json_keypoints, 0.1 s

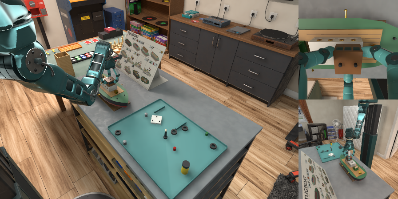R 493 334 979, 2 1 -100, -53 -85 -2, 49, tips 0 -35 152, 29 17 152, -27 15 152. Base. Camera 42 -527 1586, 52 58 -63, 75 -67 0
{"arm": {"points": [491.4, 332.4, 1099.2, 511.5, 363.3, 979.9, 475.1, 304.3, 978.6], "thumb": [0.0, -34.6, 151.9], "index": [29.0, 16.7, 151.8], "middle": [-26.8, 15.4, 151.7]}, "base": [0.0, 0.0, 0.000]}

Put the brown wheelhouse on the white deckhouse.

{"arm": {"points": [491.4, 332.5, 1098.5, 513.0, 366.0, 979.2, 473.5, 302.1, 977.8], "thumb": [0.0, -38.2, 152.1], "index": [31.8, 18.5, 152.0], "middle": [-29.6, 16.9, 151.8]}}
